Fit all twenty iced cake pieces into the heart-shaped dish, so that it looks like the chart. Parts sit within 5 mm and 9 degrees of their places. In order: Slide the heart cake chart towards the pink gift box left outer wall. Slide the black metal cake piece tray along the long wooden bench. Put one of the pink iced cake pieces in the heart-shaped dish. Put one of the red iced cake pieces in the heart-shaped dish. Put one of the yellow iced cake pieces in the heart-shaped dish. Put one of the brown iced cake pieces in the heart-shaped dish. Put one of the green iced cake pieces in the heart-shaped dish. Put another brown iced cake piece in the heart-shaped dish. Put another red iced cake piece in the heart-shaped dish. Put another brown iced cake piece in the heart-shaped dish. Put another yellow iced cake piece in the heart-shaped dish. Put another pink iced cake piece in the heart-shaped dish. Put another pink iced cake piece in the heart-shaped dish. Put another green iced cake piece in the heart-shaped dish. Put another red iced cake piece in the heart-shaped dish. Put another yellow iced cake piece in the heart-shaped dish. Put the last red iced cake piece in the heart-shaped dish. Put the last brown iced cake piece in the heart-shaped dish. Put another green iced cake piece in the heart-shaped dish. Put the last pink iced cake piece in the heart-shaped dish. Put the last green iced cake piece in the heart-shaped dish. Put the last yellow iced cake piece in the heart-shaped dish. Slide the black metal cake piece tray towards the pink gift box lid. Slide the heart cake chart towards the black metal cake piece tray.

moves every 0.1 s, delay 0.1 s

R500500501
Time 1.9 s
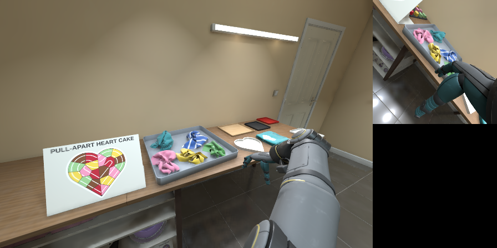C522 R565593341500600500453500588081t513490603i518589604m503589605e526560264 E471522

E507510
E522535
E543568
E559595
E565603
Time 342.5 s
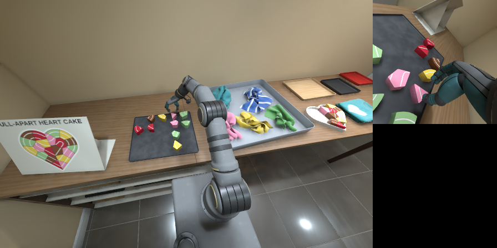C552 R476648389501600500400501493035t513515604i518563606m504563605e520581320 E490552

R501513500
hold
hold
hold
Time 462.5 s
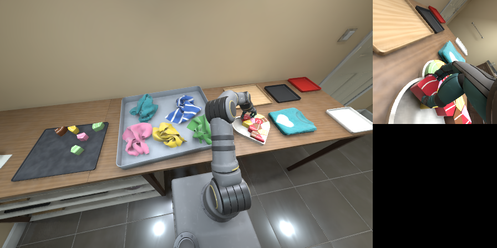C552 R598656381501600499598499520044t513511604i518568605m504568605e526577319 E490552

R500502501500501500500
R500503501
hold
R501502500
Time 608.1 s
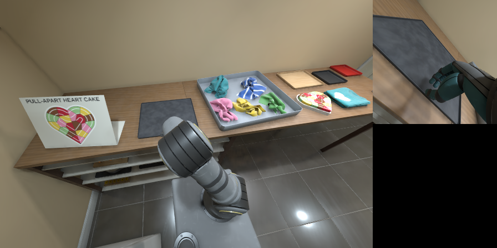C552 R480657357499600503484497599014t513526604i518553605m504553605e496557275 E490552

hold
hold
hold
R501501501
R501503501t500499500i500501500
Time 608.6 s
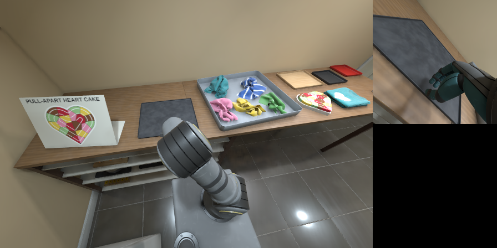C552 R480657357499600503484496599014t513526604i518553605m504553605e496557275 E490552

R500507501t500503500i500498500m500499500
R499511500t500500501i500499500
R499514500t500502500i500498500
R500514500t500499500i500501500
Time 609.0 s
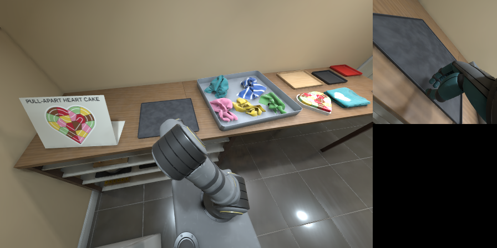C552 R480659357499600503484497599012t513527604i517552605m504552605e492559274 E490552

R500511501
R500508501i500501500
hold
hold
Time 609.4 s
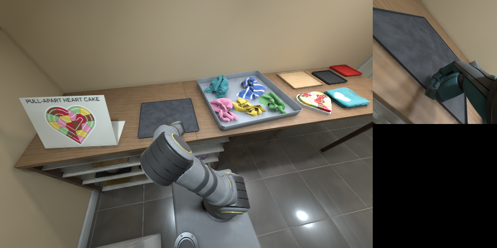C552 R479663357499600503484497599013t513526604i518553605m504552605e487563273 E490552

hold
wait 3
R501501500
hold
R501502500
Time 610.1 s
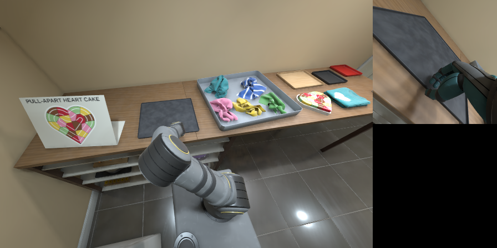C552 R479664357499600503484496599014t513526604i518553605m504552605e486564273 E490552

R501503501
R501503501
R501503501
R501503501
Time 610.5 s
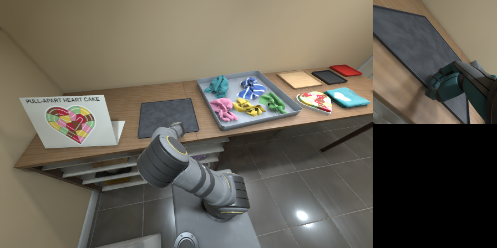C552 R479665357499600503484496599014t513526604i518553605m504552605e485565273 E490552

R501503501
R501504501
R501504500
hold
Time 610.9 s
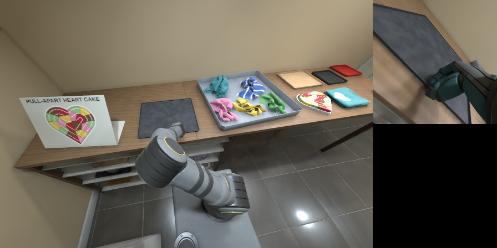C552 R479666357499600503484496599014t513526604i518553605m504552605e483566273 E490552

R501503500
hold
hold
hold
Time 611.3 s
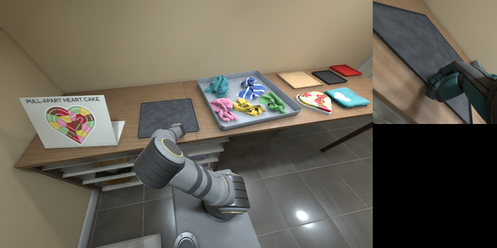C552 R479666357499600504484496599013t513526604i518552605m504552605e482568273 E490552

hold
Rt500504500i500496500m500496500
hold
Rt500504500i500496500m500496500
Rt500504500i500495500m500495500
Rt500504500i500495500m500497500
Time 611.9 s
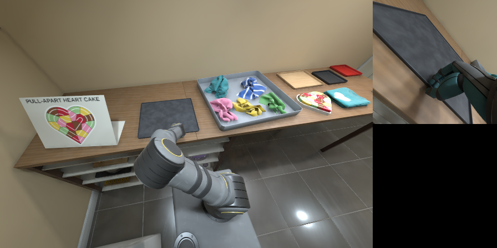C552 R479666357499600504484496599007t513530604i518550605m504548605e482568273 E490552

Rt500504500i500494500m500501500
Rt500504500i500499499
Rt499504500
Rt500504499i500493498m500497499
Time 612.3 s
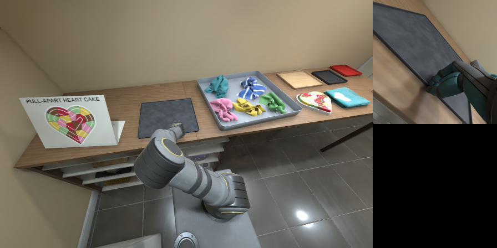C552 R479666357499600504484496599001t513534604i518547606m504548605e482568273 E490552

Rt501509496i499488497m500494498
Rt502514493i499485494m500493497
Ri499486494
Rt502515494
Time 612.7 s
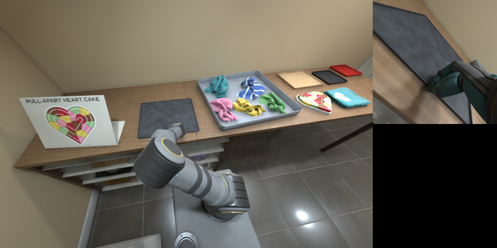C552 R479666357499600504484496599000t513535604i519545606m503546605e482568272 E490552

Ri498488495m500495498
hold
R500501500
R499501502
R498501504
R498501506
R497501507e498504505
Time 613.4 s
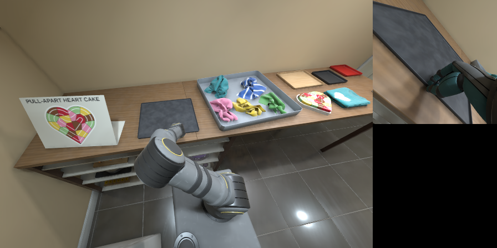C552 R479666357499600504484496599000t514534604i520544605m503545605e482568273 E490552

R498501509
R498502509
R498502509m501497499
R498502509
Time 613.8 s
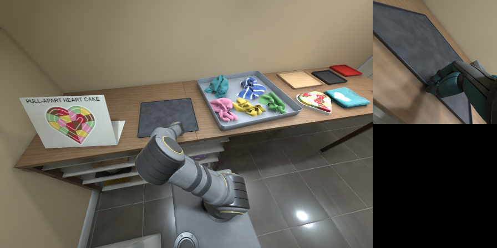C552 R478666359499600504484496599000t513533605i520544605m503544604e482568275 E490552

R497501509
R497501510
R497502510
R497502509
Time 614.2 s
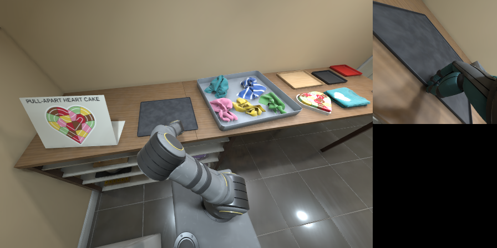C552 R478666362499600504484496599000t513533605i519543605m504544605e483568277 E490552

R497502509
R497502510
R498502509
R497502510
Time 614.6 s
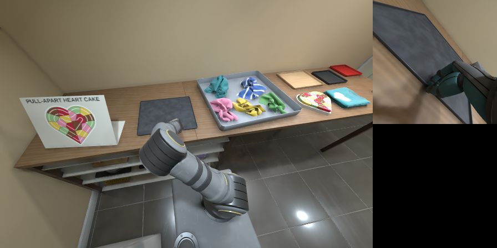C552 R477666364499600503484496599000t513533605i519543605m504544605e484568279 E490552

R497502510
R497502509t502518492m500498499
R497502510
R498502510
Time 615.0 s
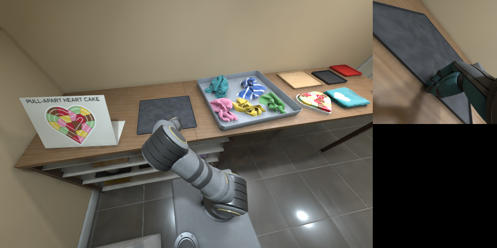C552 R476666366499600504484496599000t513533605i519543605m504544605e484568282 E490552

R498502510
R498502510
R497502509
R497501510e503502509
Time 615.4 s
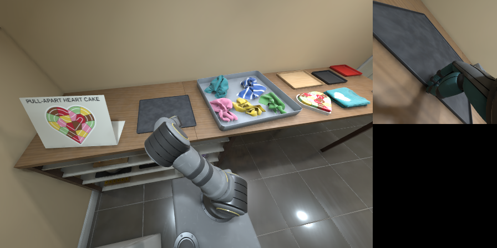C552 R475666369499600504484496599000t513532605i519542605m504544604e486568284 E490552

R497501510e502502508
R497501510e501503508
R497502509e500504507
R497502510e499504507
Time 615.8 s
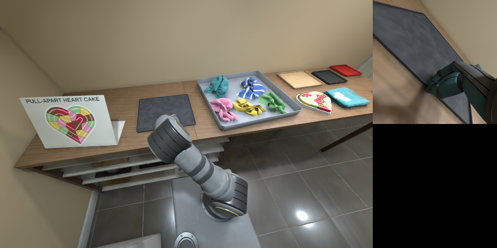C552 R475666371499600503484496599000t513533604i519543605m504544605e487568287 E490552

R497502510e499505506
R498501510e497506505
R497502510t503519492i497491496m500499499
R498502510
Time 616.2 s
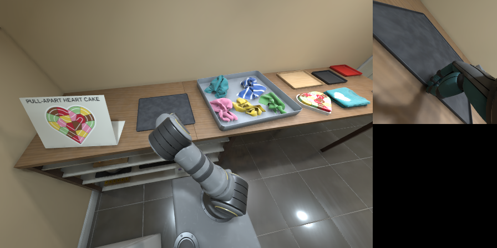C552 R474666373499600504484496599000t513532604i519542605m504544605e487569288 E490552

R498502510
R498502510t504519492i500493497
R498502510
R497502510
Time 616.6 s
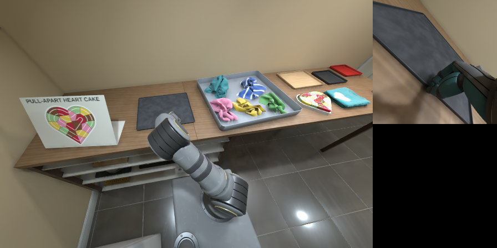C552 R473666376499600503484496599000t512533604i517543605m504544604e486571289 E490552

R497502510
R497502509
R497502509
R497502509
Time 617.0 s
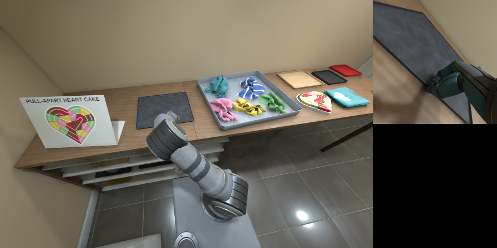C552 R472666378499600503484496599000t513533604i518543605m504544604e484573290 E490552

R497502509
R497502509
R497502509
R497502510
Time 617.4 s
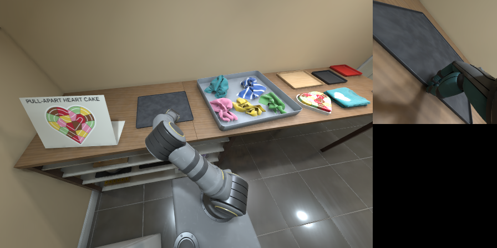C552 R471666380499600503484496599000t513533604i518543605m504545604e483575290 E490552

R498502509
R498502509
R498502510
R498502509
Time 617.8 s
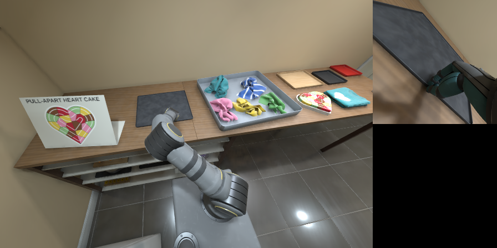C552 R470666383499600504484496599000t513533604i518543605m504545604e482577291 E490552

R497502510
R497502510
R497502510
R498503509
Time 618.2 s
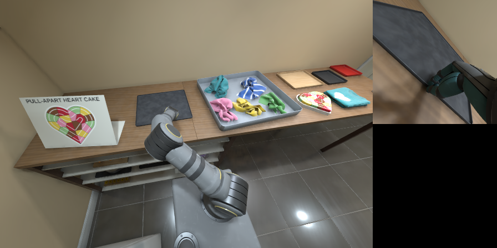C552 R470666385499600503484496599000t513533604i518543605m504545604e481579292 E490552

R498503509499500500500
R498503509
R498502509
R497502510
